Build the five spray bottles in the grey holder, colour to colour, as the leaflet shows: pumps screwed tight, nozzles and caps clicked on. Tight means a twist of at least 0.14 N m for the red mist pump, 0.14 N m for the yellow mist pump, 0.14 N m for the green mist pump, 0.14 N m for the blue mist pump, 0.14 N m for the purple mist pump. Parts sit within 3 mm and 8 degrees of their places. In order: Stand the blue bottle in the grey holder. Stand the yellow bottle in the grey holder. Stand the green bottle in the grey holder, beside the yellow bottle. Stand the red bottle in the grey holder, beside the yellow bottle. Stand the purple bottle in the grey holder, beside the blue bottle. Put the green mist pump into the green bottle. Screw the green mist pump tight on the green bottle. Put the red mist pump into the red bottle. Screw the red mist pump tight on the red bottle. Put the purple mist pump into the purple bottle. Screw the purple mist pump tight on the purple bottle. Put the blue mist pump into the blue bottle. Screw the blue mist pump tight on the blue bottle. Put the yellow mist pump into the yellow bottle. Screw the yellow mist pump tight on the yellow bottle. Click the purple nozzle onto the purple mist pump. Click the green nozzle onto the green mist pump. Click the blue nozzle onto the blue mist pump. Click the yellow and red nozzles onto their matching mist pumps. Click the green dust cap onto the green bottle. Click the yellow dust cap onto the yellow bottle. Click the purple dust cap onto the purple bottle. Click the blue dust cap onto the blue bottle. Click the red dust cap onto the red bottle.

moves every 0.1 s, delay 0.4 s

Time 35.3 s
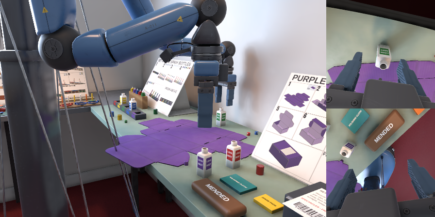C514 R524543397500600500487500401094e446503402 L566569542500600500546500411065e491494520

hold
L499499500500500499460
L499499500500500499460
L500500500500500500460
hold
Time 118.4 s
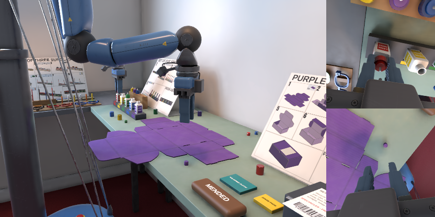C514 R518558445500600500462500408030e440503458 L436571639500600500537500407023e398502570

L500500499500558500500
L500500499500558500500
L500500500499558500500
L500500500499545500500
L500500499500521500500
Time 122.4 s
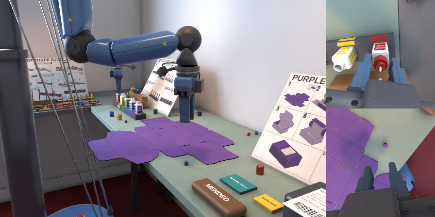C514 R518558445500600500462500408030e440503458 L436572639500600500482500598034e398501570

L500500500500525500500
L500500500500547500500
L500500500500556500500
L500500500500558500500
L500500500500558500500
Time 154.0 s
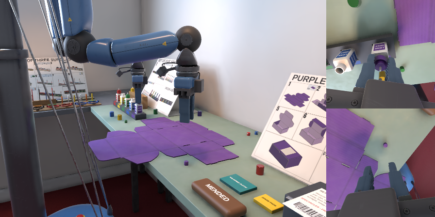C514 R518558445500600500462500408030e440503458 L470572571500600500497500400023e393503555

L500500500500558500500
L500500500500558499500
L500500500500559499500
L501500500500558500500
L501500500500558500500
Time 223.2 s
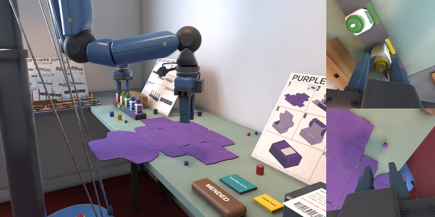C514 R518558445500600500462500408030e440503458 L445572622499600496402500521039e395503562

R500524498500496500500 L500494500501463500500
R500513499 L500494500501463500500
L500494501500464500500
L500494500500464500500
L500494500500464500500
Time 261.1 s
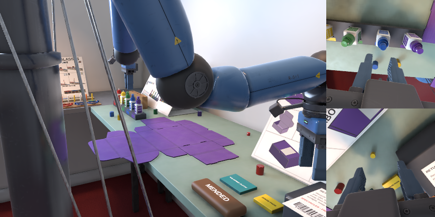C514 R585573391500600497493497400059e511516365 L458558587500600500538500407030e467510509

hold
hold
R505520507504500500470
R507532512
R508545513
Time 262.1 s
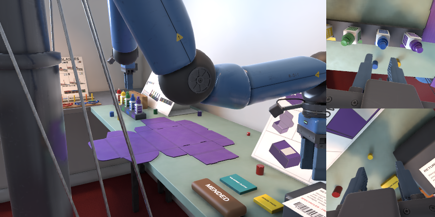C514 R585573390499600492491492401043e513515366 L458557587501600500538500407030e468510509

hold
hold
R502501499
R502501498500500500469
hold
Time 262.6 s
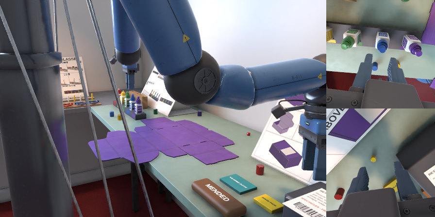C514 R586574392499600492491492401055e514515367 L459558588500600500538500407030e468510509

hold
hold
R500500498
hold
hold
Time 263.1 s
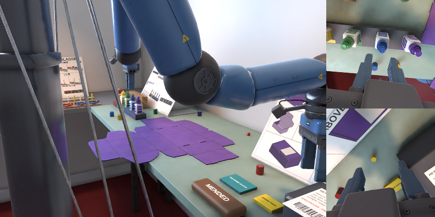C514 R587574392499600494491494401061e513515366 L459558588500600500538500407030e468510509

hold
hold
hold
R499510505502500500500
R499521510503500500500
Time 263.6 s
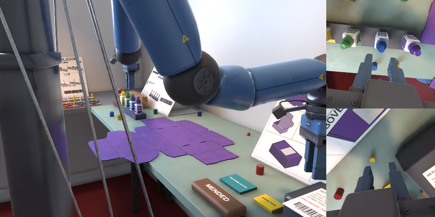C514 R587575391499600493491493401030e513515366 L459558587500600500538500407030e468510509

R499527509504500499500
R500528506504500499500
R500525502503500499500
R500518500
R500510500
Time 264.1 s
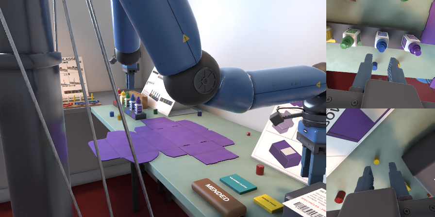C514 R587581394499600496491496400030e513515367 L459558587500600500538500407030e468510509

hold
hold
R499499500500500500470
hold
hold
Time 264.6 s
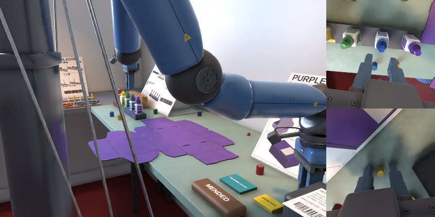C514 R587591395500600500491500400030e514515367 L459558587500600500538500407030e468510509

hold
hold
hold
R500498500
R500485500
R500472500
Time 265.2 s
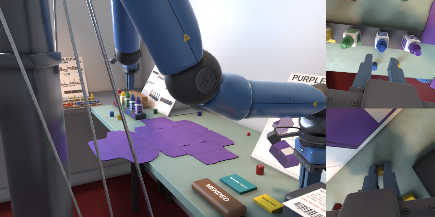C514 R586591395500600500491500400012e514515367 L459558587500600500538500407030e468510509

R500467500
R499470499
R499482499
R500494500
hold
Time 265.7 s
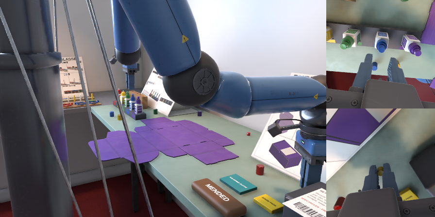C514 R587584395500600500491500400011e513515366 L459558587500600500538500407030e468510509

hold
L515502490500500500507
L531504480
L541505474
L545505472
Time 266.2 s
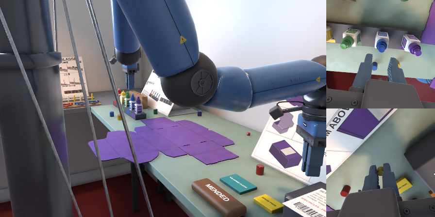C514 R586576395500600500491500400011e512516366 L459558587500600500538500407030e468510509

L546506471
L545506471
L545506471
L545506472
L545506472
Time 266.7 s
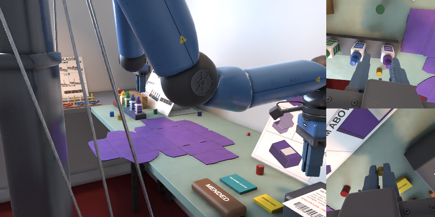C514 R587576395500600500491500400011e512516366 L476560577500600500538500407037e474516498

L546506471
L546506471
L545506472
L545507471
L545506471
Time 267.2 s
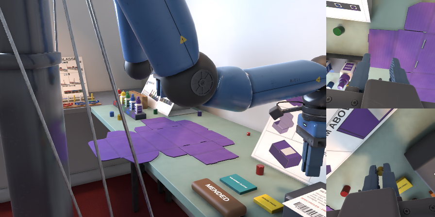C514 R586576395500600500491500400011e512516366 L501563561500600500538500407037e480520485

L546506471
L546506472
L546506472
L546506472
L546506472
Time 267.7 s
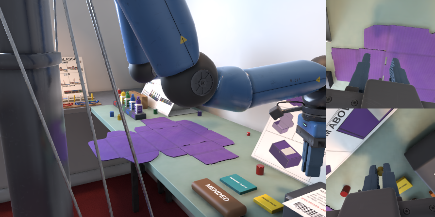C514 R586576395500600500491500400011e512516366 L526567544500600500538501407037e485522477

L546506472
L546505471
L546505471
L546506472
L544507473
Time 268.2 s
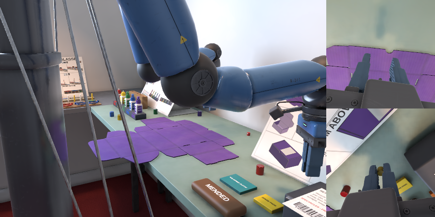C514 R587576395500600500491500400011e512516366 L552570528499600500538500407037e492521476

L539509476
L530511482
L516507490
hold
L500499501
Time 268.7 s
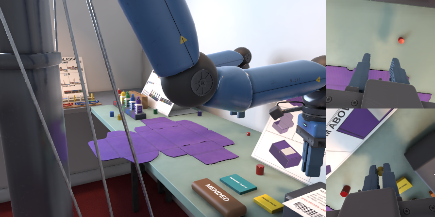C514 R587576395500600500491500400011e512516366 L577574512499600500538500407037e506517476

hold
hold
hold
L499500500
L498500500
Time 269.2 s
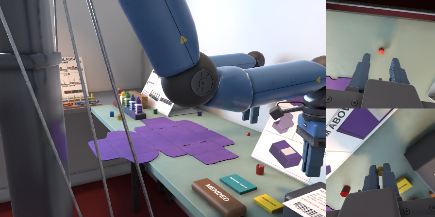C514 R587576395500600500491500400011e512516366 L585577507500600500538500407037e512514476

hold
L499499500
hold
hold
L500515498500500500493
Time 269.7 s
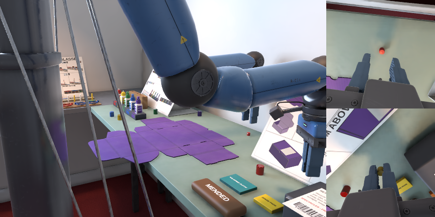C514 R587576395500600500491500400011e512516366 L585577507500600500538500407037e511514476

L501529497
L500530498
L500524499
L500514499
L500504500
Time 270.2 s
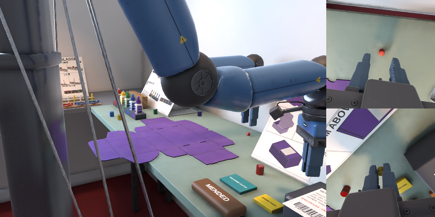C514 R586576395500600500491500400011e512516366 L585582506500600500538500407037e511514476

hold
L499499500500500500470
hold
L500500500
hold
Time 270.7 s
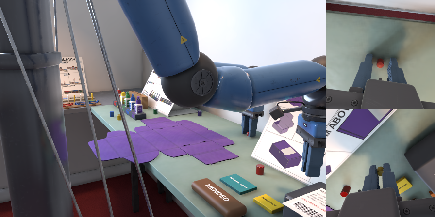C514 R587576395500600500491500400011e512516366 L585591506500600500538500407030e513513476

L500498500
L500485500
L500471500
L499467500
L499470500
L500481500
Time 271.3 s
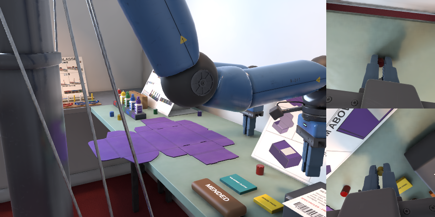C514 R586576395500600500491500400011e512516366 L585590506500600500538500407012e513514476

hold
hold
L500500500
R500497500 L500498498
R500482500 L499492488
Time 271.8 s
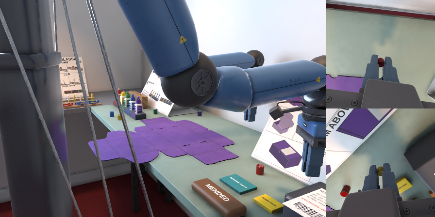C514 R586576395500600500491500400011e512516366 L585576506500600500538500407012e511515475

R500466500 L499485478
R499460500 L499480470
R499464499 L499477465
R500479499 L499476463
R501493500 L498477464
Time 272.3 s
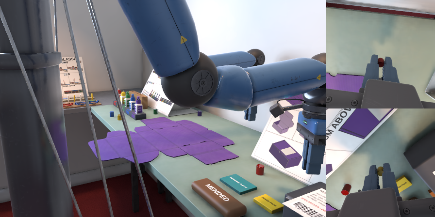C514 R587572395500600500491500400011e512516366 L585574504500600500538500407012e511515474

L499480469
L500485476
L500492487
hold
hold
